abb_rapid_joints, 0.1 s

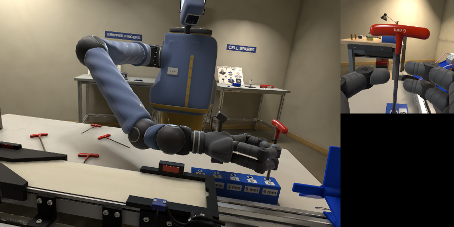R joints 91 8 -125 71 39 28 -167, 867 359 888, -9 100 0, 100 9 1, 20, tips 0 -22 159, 15 20 160, -15 21 160. Torso joints 500. Base. Camera 1396 182 1087, -95 -17 -25, -20 98 8
MoveAbsJ [91.5,8.1,-124.7,71.4,39.3,28.2,-167.1], vmax, fine, tool0;
g_MoveTo 20.4;
Set_thumb [0.0,-22.4,158.7];
Set_index [15.2,20.2,160.1];
Set_middle [-15.2,20.7,160.3];
Set_torso [500.1];
Set_base [0.0,0.0,0.0];

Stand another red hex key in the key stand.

MoveAbsJ [91.7,8.4,-124.7,71.7,39.3,28.3,-167.1], vmax, fine, tool0;
g_MoveTo 20.2;
Set_thumb [0.0,-22.3,158.7];
Set_index [15.2,20.1,160.0];
Set_middle [-15.2,20.8,160.2];
Set_base [-0.2,0.2,0.0];
